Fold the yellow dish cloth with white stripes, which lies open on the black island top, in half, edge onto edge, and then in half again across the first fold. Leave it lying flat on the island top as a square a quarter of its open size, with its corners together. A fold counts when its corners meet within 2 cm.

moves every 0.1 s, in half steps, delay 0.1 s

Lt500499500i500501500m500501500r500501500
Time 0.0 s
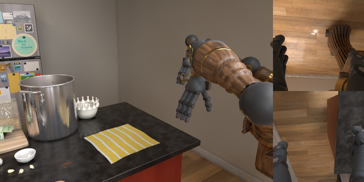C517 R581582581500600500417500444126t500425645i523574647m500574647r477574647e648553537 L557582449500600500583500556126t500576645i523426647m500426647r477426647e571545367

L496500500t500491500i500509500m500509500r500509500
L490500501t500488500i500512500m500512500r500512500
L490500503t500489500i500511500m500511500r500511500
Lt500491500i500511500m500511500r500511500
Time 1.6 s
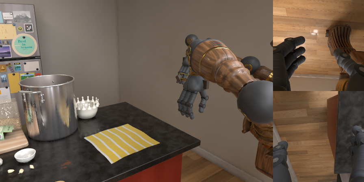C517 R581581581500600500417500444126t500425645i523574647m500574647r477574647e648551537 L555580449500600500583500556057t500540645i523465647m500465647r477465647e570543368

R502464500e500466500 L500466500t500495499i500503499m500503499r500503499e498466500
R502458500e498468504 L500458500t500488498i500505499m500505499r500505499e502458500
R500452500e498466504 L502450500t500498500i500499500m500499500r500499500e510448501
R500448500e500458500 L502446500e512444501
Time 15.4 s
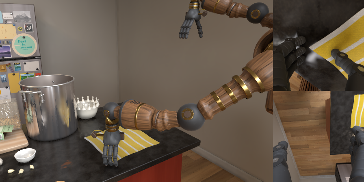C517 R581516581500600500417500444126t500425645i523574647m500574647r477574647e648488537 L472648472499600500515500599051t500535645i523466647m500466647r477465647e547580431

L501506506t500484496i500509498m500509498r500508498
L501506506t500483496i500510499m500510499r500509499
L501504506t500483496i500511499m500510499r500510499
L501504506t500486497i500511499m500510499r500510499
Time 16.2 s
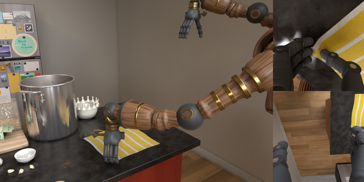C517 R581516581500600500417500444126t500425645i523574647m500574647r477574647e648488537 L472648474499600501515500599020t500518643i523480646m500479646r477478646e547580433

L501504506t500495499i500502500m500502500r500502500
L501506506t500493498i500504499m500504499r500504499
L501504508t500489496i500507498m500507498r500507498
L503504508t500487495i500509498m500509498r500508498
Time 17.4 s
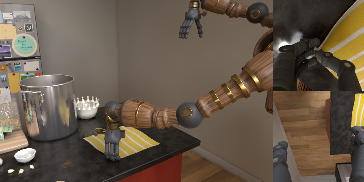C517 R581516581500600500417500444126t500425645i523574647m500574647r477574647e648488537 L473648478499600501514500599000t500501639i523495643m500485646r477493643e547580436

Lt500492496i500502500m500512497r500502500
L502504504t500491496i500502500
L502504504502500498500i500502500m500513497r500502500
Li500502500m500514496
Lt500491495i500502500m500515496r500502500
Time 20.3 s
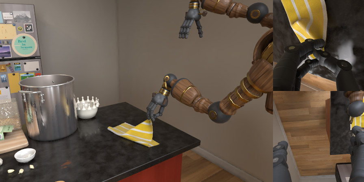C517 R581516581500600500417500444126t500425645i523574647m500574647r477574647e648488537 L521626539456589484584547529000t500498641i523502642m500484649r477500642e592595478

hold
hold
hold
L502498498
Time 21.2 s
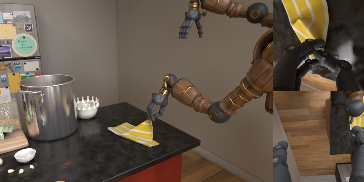C517 R580516581500600500417500444126t500425645i523574647m500574647r477574647e648488537 L521626538457589484584546528000t500498641i523502642m500484649r477500642e592596476

L488454450499524494500
L467452454499522492500
L446462459499520490500
L434478464499518488500
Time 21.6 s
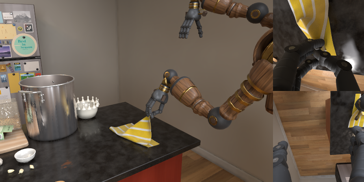C517 R581516581500600500417500444126t500425645i523574647m500574647r477574647e648488537 L517616528458590491590543513000t500498641i523502642m500484649r477500642e583598467

L442502461499516488500
L463522457499516490500
L495538461497516494500
L518542470496516496500
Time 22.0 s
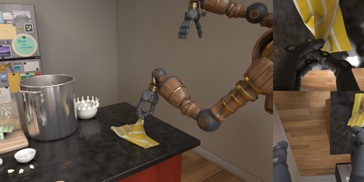C517 R580516581500600500417500444126t500425645i523574647m500574647r477574647e648488537 L506618519465593495594535500000t500498641i523502642m500484649r477500642e574598457

L518528484t500489494
hold
hold
Li500501500
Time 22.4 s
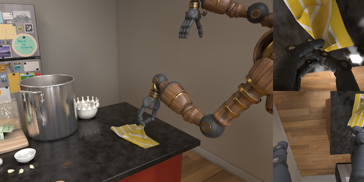C517 R581516581500600500417500444126t500425645i523574647m500574647r477574647e648488537 L509623517466594496594534495000t500497641i523502642m500483649r477500642e575600454

hold
Lr500501500
Lt500489493
Lm500521492
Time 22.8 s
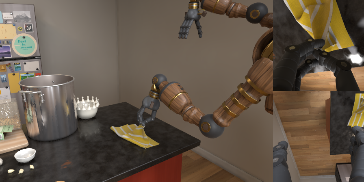C517 R581516581500600500417500444126t500425645i523574647m500574647r477574647e648488537 L509623517466594496594534495000t500497641i523503642m500483649r477501642e575600454

L500500500
L496498502
L481486506504496496500
L463474510509490493500
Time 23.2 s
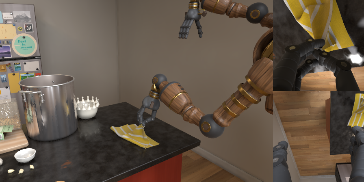C517 R581516581500600500417500444126t500425645i523574647m500574647r477574647e648488537 L508623517466594496594533495000t500497641i523503642m500483649r477501642e574598455

L447474506509486495500
L441480501508486497500
L442490493506486499500
L449496490506486501500
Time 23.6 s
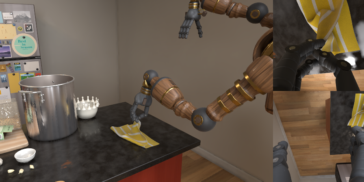C517 R580516581500600500417500444126t500425645i523574647m500574647r477574647e648488537 L496618518470595499595530507000t500497641i523503642m500483649r477501642e564591456

L473498493504490500500
L492498497
hold
hold
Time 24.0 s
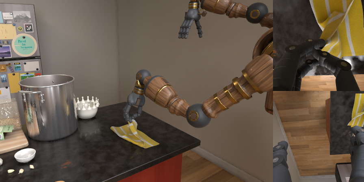C517 R580516581500600500417500444126t500425645i523574647m500574647r477574647e648488537 L491618517470595499595530513000t500497641i523503642m500483649r477501642e562589456

hold
hold
hold
L500500500
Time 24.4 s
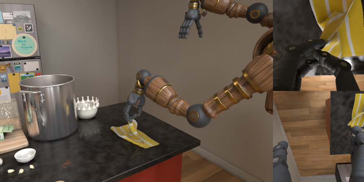C517 R580516581500600500417500444126t500425645i523574647m500574647r477574647e648488537 L491618517470595499595530513000t500497641i523503642m500483649r477501642e562589456

hold
hold
L489492487498496498500
L477490473496490496500
L472500466498486496500
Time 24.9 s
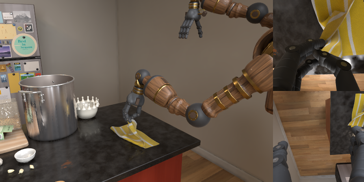C517 R581516581500600500417500444126t500425645i523574647m500574647r477574647e648488537 L489617514472596496594529516000t500497640i523503642m500483649r477501642e560587455

L476512463500486498500
L484522466502488500500
L489526475502490500500
L496518485
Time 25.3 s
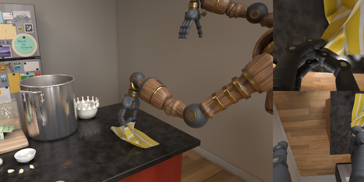C517 R580516581500600500417500444126t500425645i523574647m500574647r477574647e648488537 L484622507473596495593527525000t500496640i523503642m500483649r477501642e558587450

hold
hold
hold
hold
hold
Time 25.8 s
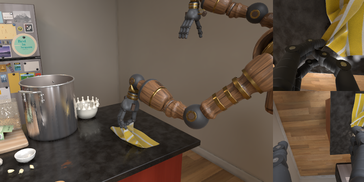C517 R581516581500600500417500444126t500425645i523574647m500574647r477574647e648488537 L484623507473596494593527525000t500496640i523503642m500483649r477501642e558588450

hold
hold
hold
L495512487500492496500
L491526475501484490500
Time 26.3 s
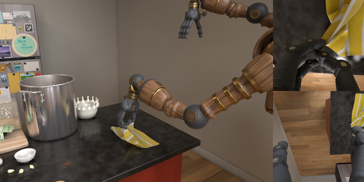C517 R581516581500600500417500444126t500425645i523574647m500574647r477574647e648488537 L484624506474596494592526528000t500496640i523503642m500483649r477501642e557587449

L491534471503482490500
L493534475505482495500
L496520483t500490494
L500506496
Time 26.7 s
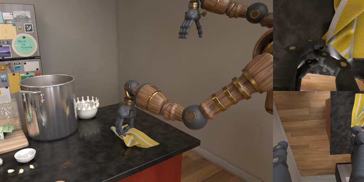C517 R580516581500600500417500444126t500425645i523574647m500574647r477574647e648488537 L482630501480598493590521539000t500496640i523503642m500483649r477501642e556587446

hold
hold
hold
hold
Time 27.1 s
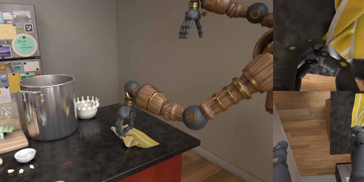C517 R581516581500600500417500444126t500425645i523574647m500574647r477574647e648488537 L482630501480598493590521539000t500496640i523503642m500483649r477501642e556587446

hold
L508478503
L513458508498502500500
L517450510498504500500
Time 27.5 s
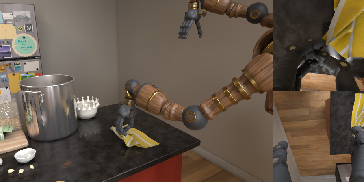C517 R580516581500600500417500444126t500425645i523574647m500574647r477574647e648488537 L484626502480598493590521538000t500496640i523503642m500483649r477501642e556587447

L521450511500506500500
L525452513500506500500
L529456513500504500500
L528460515504504502500
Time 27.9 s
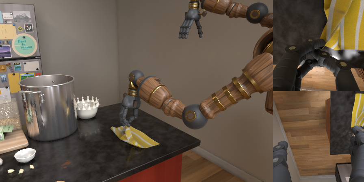C517 R581516581500600500417500444126t500425645i523574647m500574647r477574647e648488537 L489616504479598494591522534000t500496640i523503642m500483649r477501642e556587448

L527468513505504505500
L517482506504504502500
hold
hold
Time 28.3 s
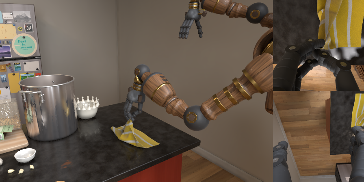C517 R581516581500600500417500444126t500425645i523574647m500574647r477574647e648488537 L493611506477597497592523532000t500496640i523503642m500483649r477501642e557588447

L498500500
hold
hold
hold
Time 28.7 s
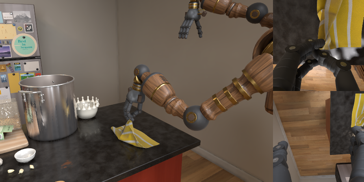C517 R580516581500600500417500444126t500425645i523574647m500574647r477574647e648488537 L493611506477597497592523532000t500496640i523503642m500483649r477501642e557588447

L489512489501498494500
L476526479500498486500
L471536474502500486500
L473542473503502488500
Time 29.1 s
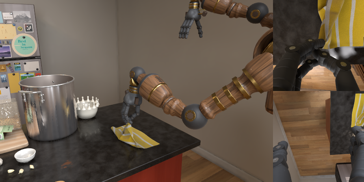C517 R581516581500600500417500444126t500425645i523574647m500574647r477574647e648488537 L489616503485599497593515533000t500496640i523503642m500483649r477501642e554586445

L479544475
L484544478502500496500
L490542481
L492538485
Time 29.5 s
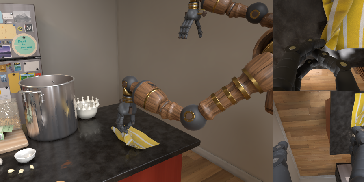C517 R581516581500600500417500444126t500425645i523574647m500574647r477574647e648488537 L485626498489599499594511533000t500496640i523503642m500483649r477501642e553585441

L495522491
hold
hold
hold
hold
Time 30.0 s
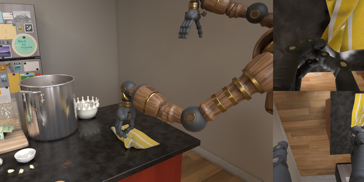C517 R580516581500600500417500444126t500425645i523574647m500574647r477574647e648488537 L484629497488599499594511533000t500496640i523503642m500483649r477501642e553586440

hold
hold
L507482509
L512464518
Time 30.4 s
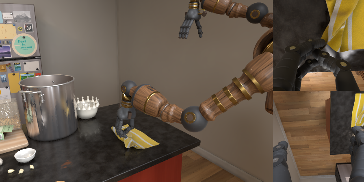C517 R580516581500600500417500444126t500425645i523574647m500574647r477574647e648488537 L484628498488599499594511533000t500496640i523503642m500483649r477501642e553586441

L508452515
L503456506502500498500
L491488493503500494500
L480524482503500494500
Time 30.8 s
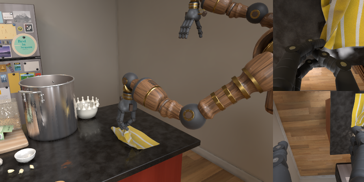C517 R581516581500600500417500444126t500425645i523574647m500574647r477574647e648488537 L485621499490600500594509533000t500496640i523503642m500483649r477501642e552584442

L478544479502500496500
L482550484502500496500
L487550488
L491546491
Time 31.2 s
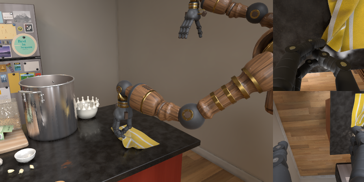C517 R580516581500600500417500444126t500425645i523574647m500574647r477574647e648488537 L480632496493600502594506533000t500496640i523503642m500483649r477501642e551583441

L495542493
L496536496
L496520496
L498506498
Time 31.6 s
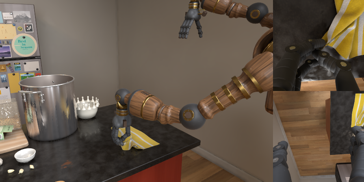C517 R581516581500600500417500444126t500425645i523574647m500574647r477574647e648488537 L479639495493600502594506533000t500496640i523503642m500483649r477501642e552584441

hold
hold
hold
hold
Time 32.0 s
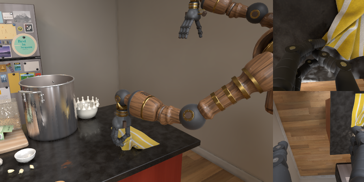C517 R581516581500600500417500444126t500425645i523574647m500574647r477574647e648488537 L479639495493600502594506533000t500496640i523503642m500483649r477501642e552584441

L496502483502488500500
L490506467502474500500
L487506458502470500500
L487508456502470498500
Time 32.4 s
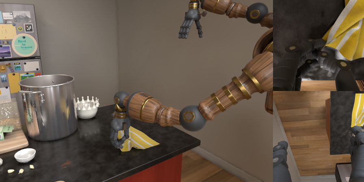C517 R580516581500600500417500444126t500425645i523574647m500574647r477574647e648488537 L478640489492600502588506547000t500496640i523503642m500483649r477501642e551584437

L485510458502468500500
L484510462504468500500
L486510464502470500500
L487510470502472500500
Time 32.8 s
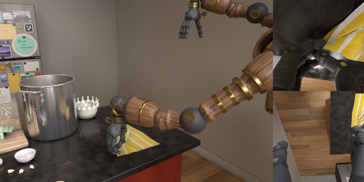C517 R581516581500600500417500444126t500425645i523574647m500574647r477574647e648488537 L474643480492600502574505567000t500496640i523503642m500483649r477501642e550583431

L492506483502482500500
hold
L500498500
hold
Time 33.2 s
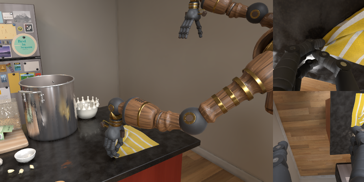C517 R581516581500600500417500444126t500425645i523574647m500574647r477574647e648488537 L473644478492600502569504573000t500496640i523503642m500483649r477501642e549583430

hold
hold
L500506500498494496500
L498512502499488492500
L498512504499488490500
